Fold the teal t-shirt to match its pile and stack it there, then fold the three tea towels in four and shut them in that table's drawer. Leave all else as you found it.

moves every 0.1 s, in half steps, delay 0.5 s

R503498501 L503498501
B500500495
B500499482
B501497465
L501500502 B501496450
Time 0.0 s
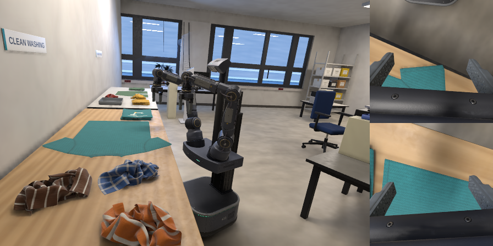C517 R451576657500600500554500416110e514538698 L507575591500600500553500416110e579536568

B502495437
B501494431
B501494431
B501495434
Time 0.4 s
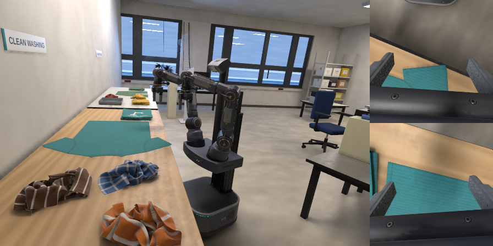C517 R452575661500600500551500414110e515538700 L506575593500600500551500414110e577536568

B502496442
B501497457
B501498473
hold
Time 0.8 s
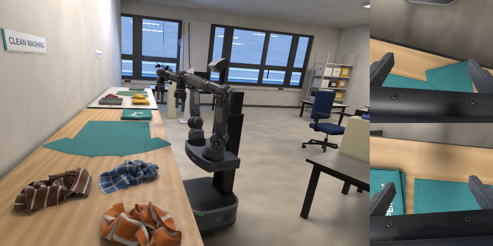C517 R456576683500600500535500406110e524538709 L497575607500600500535500406110e564536569

hold
hold
hold
R490500492500492500500 L498498482500498500500
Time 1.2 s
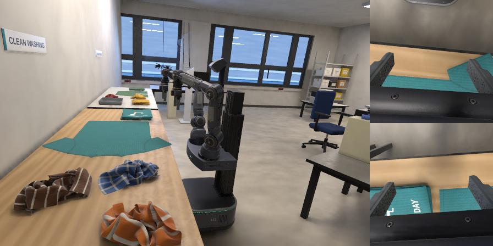C517 R463576702500600500519500402110e536538717 L491575620500600500519500402110e550536572

R477500486500484500493 L494498464500494500493
R464502478500476500500 L489500445500490500500
R459502474500472500489 L487502435500490500489
R456504471501468502500 L486504430500488500500
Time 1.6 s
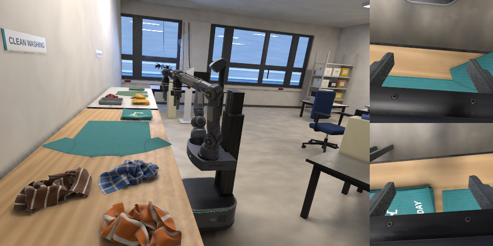C517 R463575702500600500519500402110e536538717 L491575620500600500519500402110e550536572

R457506470501468502495 L487504432500488500495
R458506472500468500500 L488506437498488501500
R459508474498468501496 L487508439498488501496
R462510477498468501500 L488510441500488500500
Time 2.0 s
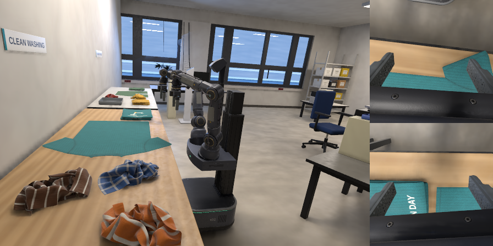C517 R456576698501600500534500406099e529538715 L489575610500600500525500403099e552536569

R466510477500468500495 L491512444500488500495
R467514478501468502500 L490514447500488500500
R467516478501468502496 L490518447498488501496
R468518480498468501500 L489520450498488501500
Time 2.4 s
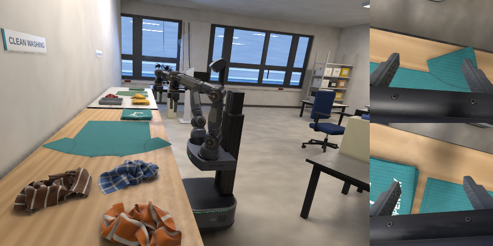C517 R448577692501600500553500415090e522539713 L486576598500600500532500405090e555537567

R471520481500468500495 L489522453500488500496
R475522483500468500500 L489524460500488500500
R476522485501468502496 L492526462500488500495
R477524486499468503500 L494526464501488502500
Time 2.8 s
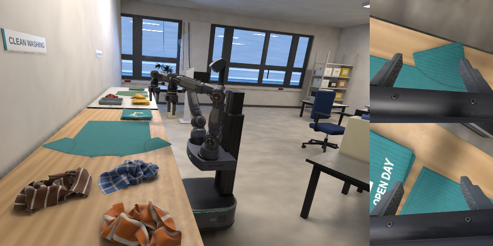C517 R440581687500600500573500431081e512541709 L483580585500600500541500409081e557537564

R478526488498468501496 L495526465501488502496
R481526489500468500500 L495528470498488501500
R482528487500468500495 L496532472498488501495
R485532488500468500500 L496534474500488500500
